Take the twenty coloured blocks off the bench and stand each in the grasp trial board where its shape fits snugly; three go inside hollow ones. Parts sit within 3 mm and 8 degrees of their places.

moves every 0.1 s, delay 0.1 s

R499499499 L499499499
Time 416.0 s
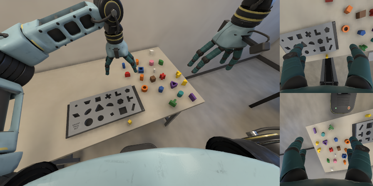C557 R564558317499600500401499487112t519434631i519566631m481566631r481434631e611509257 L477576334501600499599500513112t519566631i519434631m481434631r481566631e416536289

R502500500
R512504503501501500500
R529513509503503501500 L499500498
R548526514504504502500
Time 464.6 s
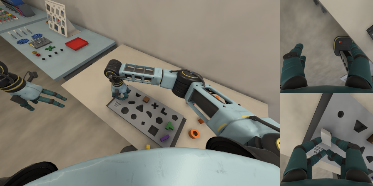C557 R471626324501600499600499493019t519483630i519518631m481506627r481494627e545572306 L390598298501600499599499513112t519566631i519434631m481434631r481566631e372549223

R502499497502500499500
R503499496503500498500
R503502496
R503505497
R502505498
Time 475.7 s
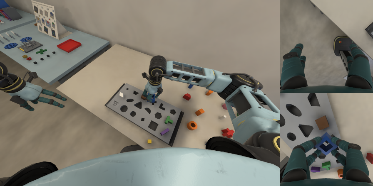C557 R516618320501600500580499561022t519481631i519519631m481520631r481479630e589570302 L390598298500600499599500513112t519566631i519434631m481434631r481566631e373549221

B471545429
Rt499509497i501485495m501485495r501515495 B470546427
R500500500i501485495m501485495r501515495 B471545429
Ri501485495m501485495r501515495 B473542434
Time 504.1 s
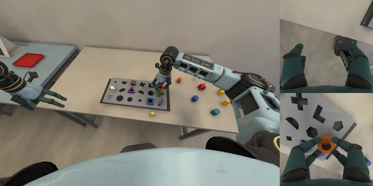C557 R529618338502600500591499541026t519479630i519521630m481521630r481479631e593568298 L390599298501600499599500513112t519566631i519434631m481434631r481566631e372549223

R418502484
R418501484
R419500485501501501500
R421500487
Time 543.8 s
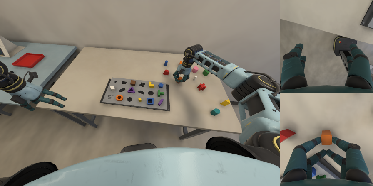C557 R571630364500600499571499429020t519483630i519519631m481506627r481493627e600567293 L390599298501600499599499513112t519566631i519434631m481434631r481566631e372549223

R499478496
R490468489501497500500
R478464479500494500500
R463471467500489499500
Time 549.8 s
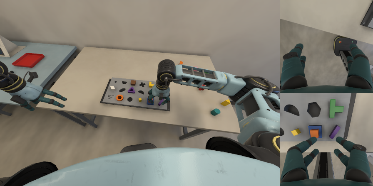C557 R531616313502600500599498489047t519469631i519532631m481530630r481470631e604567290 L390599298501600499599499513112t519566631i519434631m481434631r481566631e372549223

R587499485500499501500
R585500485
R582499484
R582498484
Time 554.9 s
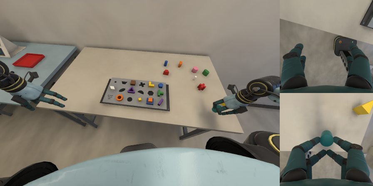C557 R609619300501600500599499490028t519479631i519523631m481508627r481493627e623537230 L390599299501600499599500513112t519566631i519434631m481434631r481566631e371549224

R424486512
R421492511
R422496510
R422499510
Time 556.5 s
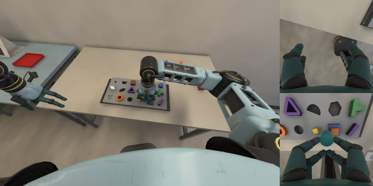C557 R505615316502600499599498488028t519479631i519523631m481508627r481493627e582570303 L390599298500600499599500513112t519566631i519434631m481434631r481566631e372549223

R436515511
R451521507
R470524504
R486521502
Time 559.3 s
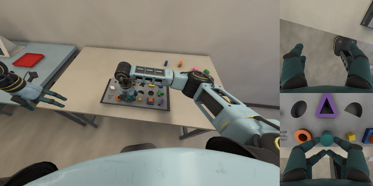C557 R482627321501600496599498488028t519479631i519523631m481508627r481493627e557574306 L390599298501600499599499513112t519566631i519434631m481434631r481566631e372549223

hold
hold
R501503499
R501507499
R501509500
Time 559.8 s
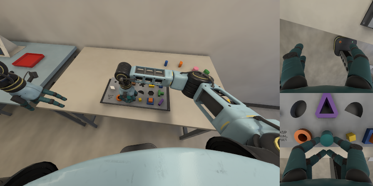C557 R482627321501600496599498488028t519479631i519523631m481508627r481493627e557574306 L390599298501600499599499513112t519566631i519434631m481434631r481566631e372549223

R501508500
R501505500
hold
hold
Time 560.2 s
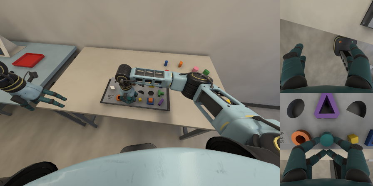C557 R482630321501600496599498488028t519479631i519523631m481508627r481493627e556575306 L390599298501600499599499513112t519566631i519434631m481434631r481566631e372549223

hold
Rt500505499i500490498
Rt500501500i500501500m500499500r500499500
R501499499t500498500i500502500m500502500r500498500
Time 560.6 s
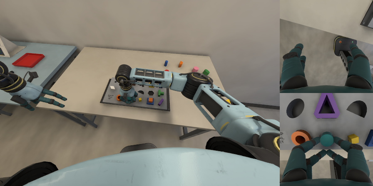C557 R482630321501600496599498488029t519479631i519524631m481508627r481493627e556575306 L390599298501600499599499513112t519566631i519434631m481434631r481566631e372549224

R502497499t500496500i500504500m500505501r500496501
R505489499t500491500i500508500m500515502r500485502
R510479498t500491500m500517503r500483503
R527474498501500500500t500496500i500502500m500515503r500484503
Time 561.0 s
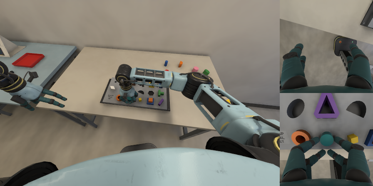C557 R483628321501600496599499488041t519473631i519529631m481515628r481485628e558574306 L390599298501600499599499513112t519566631i519434631m481434631r481566631e372549223

R545474498501501500500m500510502r500489502
R563481499502501500500m500506501
R575489499502501500500m500504501r500496501
R581494499501501499500
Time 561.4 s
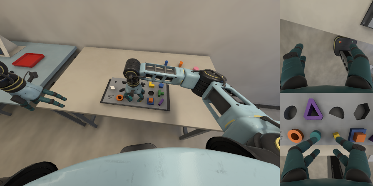C557 R494621321500600498599499487044t519470631i519531631m481527630r481473630e569572306 L390599298501600499599499513112t519566631i519434631m481434631r481566631e372549223

R583496499
R584498500499501499500
R584499501499501499500
R583500500499502499500
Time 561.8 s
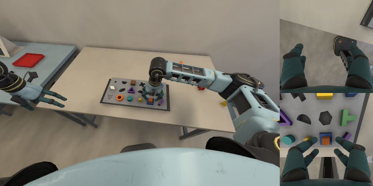C557 R520619321500600500599500486044t519470631i519530631m481529631r481471631e593569297 L390599298501600499599499513112t519566631i519434631m481434631r481566631e372549223

R581500499
R581500498
R582500497500502499500
R581499496
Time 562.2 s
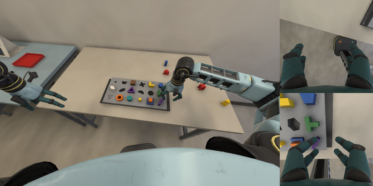C557 R547620321500600499599500485044t519470631i519530631m481529631r481471631e612563281 L390598298501600499599499513112t519566631i519434631m481434631r481566631e372549223

R578499495500502499500
R578498496
R580498496500502499500
R582499496
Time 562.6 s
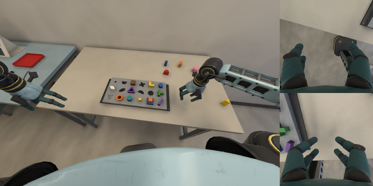C557 R577619321500600499598500483044t519470631i519530631m481529631r481471631e624552259 L390598298501600499599499513112t519566631i519434631m481434631r481566631e372549224

R582500496500502499500
R582501496
R582501497
R584501497500501499500e501493484
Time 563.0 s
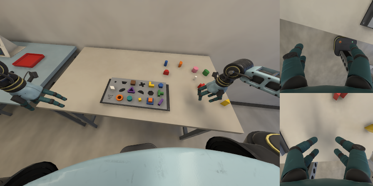C557 R600619320500600499598500481044t519471631i519530631m481529631r481471631e625546250 L390598298501600499599499513112t519566631i519434631m481434631r481566631e371549224

R584500496e501499489
R577501495500501499500e500500495
R566504495500501499500e500502501
R548507497
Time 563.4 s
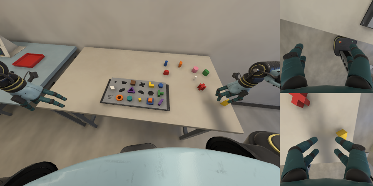C557 R628620319500600499598500480044t519471631i519530631m481529631r481471631e626545246 L390599299501600499599499513112t519566631i519434631m481434631r481566631e371549224

R532509499
R517508500
R507507500
R501504500
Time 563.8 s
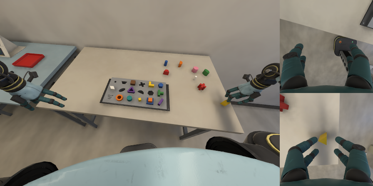C557 R641622319500600499598499479044t519471631i519530631m481529631r481471631e625545247 L390598298501600499599500513112t519566631i519434631m481434631r481566631e371549224

hold
hold
hold
hold
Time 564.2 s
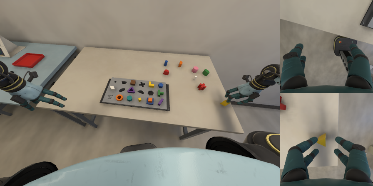C557 R642624319501600499598499479044t519470631i519530631m481529631r481471631e625546248 L390598298501600499599500513112t519566631i519434631m481434631r481566631e371549224

hold
hold
R498499499
hold
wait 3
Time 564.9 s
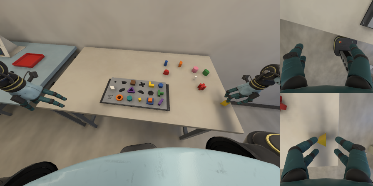C557 R641624319501600499598499479044t519470631i519530631m481529631r481471631e625546248 L390598298501600499599500513112t519566631i519434631m481434631r481566631e371549224

R499501500t500511500i500488500m500489500r500511500
R498504500t500503500i500494499m500495499r500505499
R498509500t500503500i500496500m500496500r500504500
R498513499t500505500i500494500m500495500r500505500
R499513499t500505500i500495500m500496500r500504500
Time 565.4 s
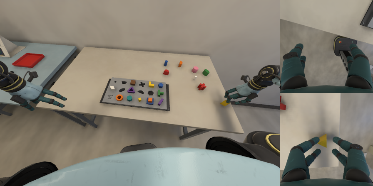C557 R641625319501600499598499479032t519475631i519524631m481523631r481477631e625546248 L390598298501600499599500513112t519566631i519434631m481434631r481566631e371549224

R499511499t500505500m500496500r500504500
R500506499i500495498m500496499r500504499
Rt500506498i500490496m500490497r500510497
Rt500502499i500496499m500497499r500503499
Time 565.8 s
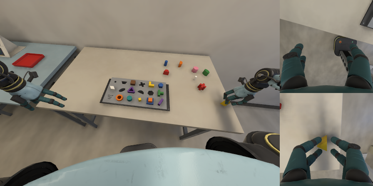C557 R641629319501600499598499479021t519481631i519518631m481518631r481481631e625547249 L390598298501600499599500513112t519566631i519434631m481434631r481566631e371549224

Rt500505498i500492498m500493498r500507498
Rt500498501i500505502m500504502r500496502
hold
Rt500501502i500500502m500499502r500501502
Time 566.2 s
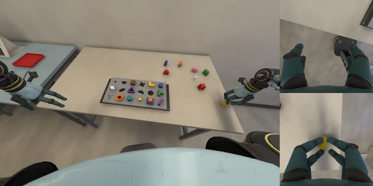C557 R641629319501600499598499479013t519484630i519513629m481514630r481486630e625547249 L390598298501600499599500513112t519566631i519434631m481434631r481566631e371549224

R499499499t500503501i500498501
Rt500504500
Rt500505500i500495500m500495500r500505500
Rt500505500i500495500m500495500r500505500
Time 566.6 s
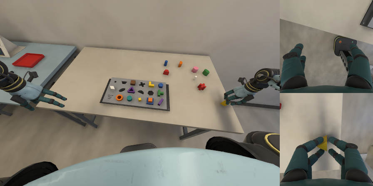C557 R641629319501600499598499479010t519487631i519513631m481512631r481488631e625547249 L390598298501600499599500513112t519566631i519434631m481434631r481566631e371549224

Rt500505500i500495500m500495500r500505500
Rt500505500i500495500m500495500r500505500
Rt500505500i500495500m500495500r500505500
Rt500501499i500499499m500498499r500501499
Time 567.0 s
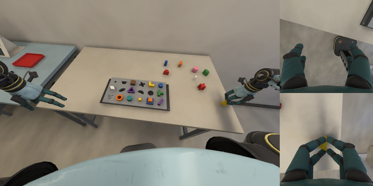C557 R641629319501600499598499479000t519492631i519508631m481508631r481492631e625547249 L390598298501600499599500513112t519566631i519434631m481434631r481566631e371549224

Rt500504498i500493497m500493497r500507497
R499494499t500507495i500488493m500487493r500513493
R499483499t500510495i500485492m500484492r500516492
R490472501t500508496i500488494m500488494r500512494
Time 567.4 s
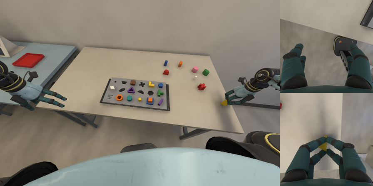C557 R641628319501600499598499479000t519494630i519506630m481505630r481495630e625547249 L390598298501600499599500513112t519566631i519434631m481434631r481566631e371549224

R474465503500499500500t500505498i500492496m500491495r500508495
R455468506500497500500i500491496m500490495r500509495
R438478509500495500500t499506498i500490495m500488494r500512494
R428488511500494501500t499507497i500488494m500487493r500513493
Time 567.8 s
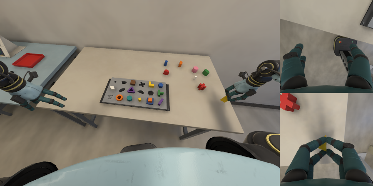C557 R631618321501600499598498481000t519494630i519505630m481505630r481495630e625544247 L390598299500600499599500513112t519566631i519434631m481434631r481566631e371549224

R423495511500493501500m500487493r500513493
R422497511500492501500t499507496
R422497510500491501500i500488494
R421498510500490501500
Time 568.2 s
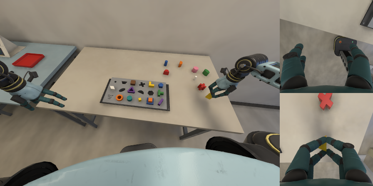C557 R607616325502600499599498489000t519495629i519505630m481505630r481495630e625546251 L390598298500600499599500513112t519566631i519434631m481434631r481566631e371549224

R419500511500489501500
R417501511500489501500e485524548
R415500511500489501500e478524554
R416498512500489500500e472522557
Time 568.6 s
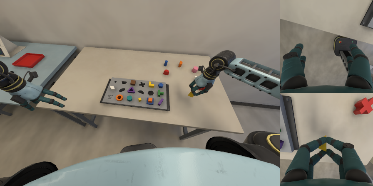C557 R580616329501600499600499502000t519495629i519505629m481505630r481494630e623554263 L390598298500600499599500513112t519566631i519434631m481434631r481566631e371549224

R417498513500489500500
R418498514501489501500
R419500513501489501500
R420500512501489501500
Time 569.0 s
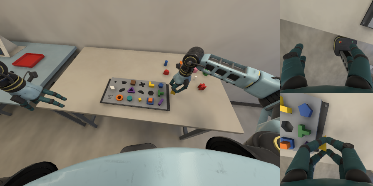C557 R552616333502600499599498514000t519495629i519505629m481505630r481494630e612561282 L390598298500600499599500513112t519566631i519434631m481434631r481566631e372549224

R419500512500489501500
R419500511500489501500
R419500510501490501500
R420500509501491501500
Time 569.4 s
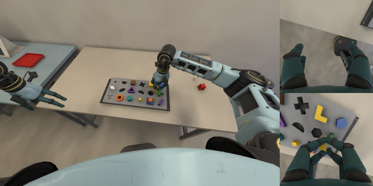C557 R525616337502600499596499527000t519495629i519505629m481505630r481494630e593566298 L390598298500600499599500513112t519566631i519434631m481434631r481566631e372549223

R422500509501492501500
R428499510501493501500
R437500510501494501500
R450502509501495501500
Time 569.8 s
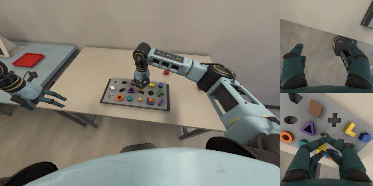C557 R499616341502600499594499535000t519495629i519505629m481505630r481494630e570567307 L390598298501600499599500513112t519566631i519434631m481434631r481566631e372549223

R463506507
R477508505
R489508502
R497506500501500501500
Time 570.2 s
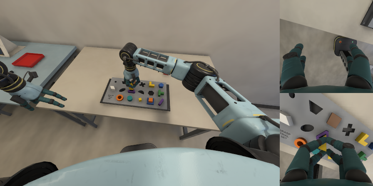C557 R487618343502600499592499539000t519495629i519505629m481505630r481494630e556566309 L390598298501600499599499513112t519566631i519434631m481434631r481566631e372549223

hold
hold
hold
hold
hold
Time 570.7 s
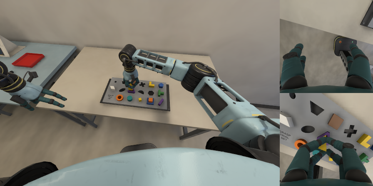C557 R486619343501600500592499539000t519495629i519505629m481505630r481494630e554567308 L390598298501600499599499513112t519566631i519434631m481434631r481566631e372549223

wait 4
R503499499
hold
hold
hold
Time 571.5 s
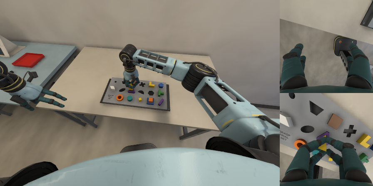C557 R487619343501600500592499539000t519495629i519505629m481505630r481494630e555567309 L390598298501600499599499513112t519566631i519434631m481434631r481566631e372549223

hold
R502501501494500500500
R503503502488500500500
R503504501487500500500
R504504501490500501500
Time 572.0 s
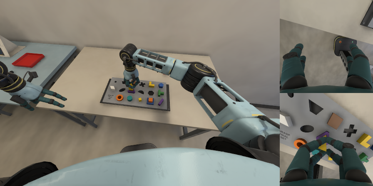C557 R487619343501600494592501539000t519495629i519505629m481505630r481494630e553567309 L390598298501600499599499513112t519566631i519434631m481434631r481566631e372549223

R503503500
R502501500500500500500
R501502497507500499500
R500502494512500498500
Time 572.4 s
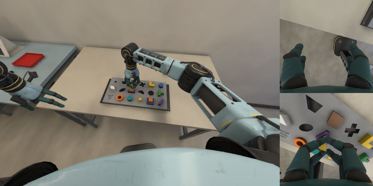C557 R487621344501599486592504539000t519495629i519505629m481505630r481494630e551567308 L390598298501600499599499513112t519566631i519434631m481434631r481566631e372549223

R500503494510500499500
hold
hold
hold
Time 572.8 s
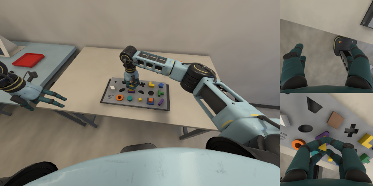C557 R487622343502600496592499539000t519495629i519505629m481505630r481494630e554567308 L390598298501600499599499513112t519566631i519434631m481434631r481566631e372549223

hold
R501504499
R501510498
R501514498
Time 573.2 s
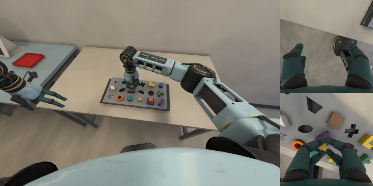C557 R487623343502600496592499539000t519495629i519505629m481505630r481494630e554568308 L390598298501600499599499513112t519566631i519434631m481434631r481566631e372549223

R501515499
R500513500
R500510500
hold
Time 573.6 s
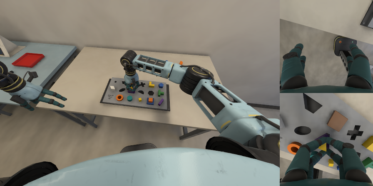C557 R487627343502600496592499539000t519495629i519505629m481505630r481494630e553569308 L390598298501600499599499513112t519566631i519434631m481434631r481566631e372549223

R501502499
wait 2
Rt499504499i500491496m500490495r500511495
Rt500501500i500497499m500496499r500504499
Rt500499500i500501500m500501500r500499500
Rt500497500i500503500m500503500r500497500
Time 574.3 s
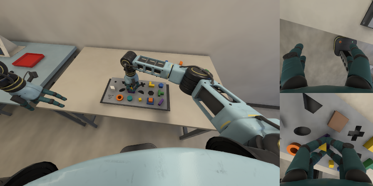C557 R487628343502600496592499539000t519495629i519505630m481506631r481493630e553570308 L390598298501600499599499513112t519566631i519434631m481434631r481566631e372549224

Rt500495500i500505500m500505500r500495500
Rt499490501i500509501m500508500r500491500
R501499499t499489501i500509501r500490500
Rt499494501r500494500
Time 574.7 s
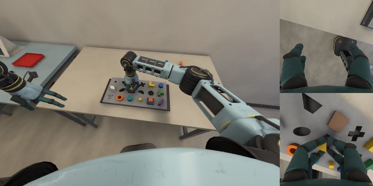C557 R487629343502600496592499539007t519488630i519511630m481512631r481487630e553570307 L390598298501600499599499513112t519566631i519434631m481434631r481566631e372549223

Rt500498501m500503500r500498501
hold
R502497500
R503489499
R508478499501501500500
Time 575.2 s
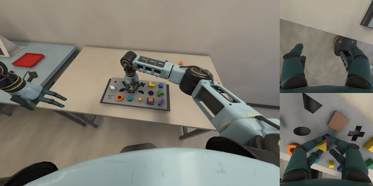C557 R487628343502600496592499539017t519484631i519516631m481516631r481484631e553570308 L390598298501600499599499513112t519566631i519434631m481434631r481566631e372549223

R523470498501502500500
R542468498502503500500
R562476497502505501500
R575486496502507501500
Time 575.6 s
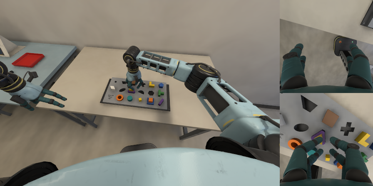C557 R493620343502600498593499537017t519484631i519516631m481516631r481484631e561567308 L390598298501600499599499513112t519566631i519434631m481434631r481566631e372549223

R583494497501508501500
R585497498500509500500
R586497498499510499500
R586497498499511499500
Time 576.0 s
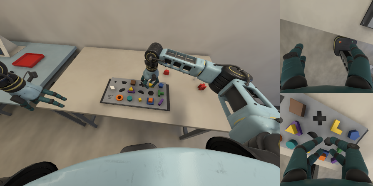C557 R518616342500600501596500529017t519484631i519516631m481516631r481484631e584566303 L390598298501600499599499513112t519566631i519434631m481434631r481566631e372549223

R587497497499512499500
R587496497499512499500
R586497496499513499500
R584499496499513499500
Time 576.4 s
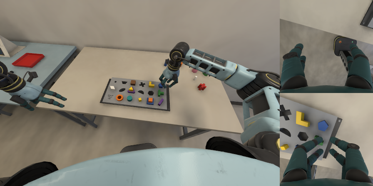C557 R546615342501600500599499516017t519484631i519516631m481516631r481484631e604563291 L390598298501600499599499513112t519566631i519434631m481434631r481566631e372549223

R584500496500513499500
R584501495500512500500
R584502497500512500500
R584503498500512499500
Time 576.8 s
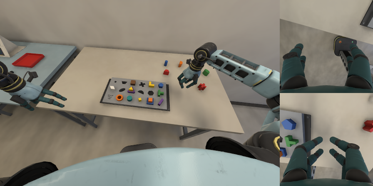C557 R573615341500600500600500502017t519484631i519516631m481516631r481484631e616559277 L390598298501600499599499513112t519566631i519434631m481434631r481566631e372549223

R584501499500511499500
R584499498500511499500
R583498496500510499500
R581499495500509499500
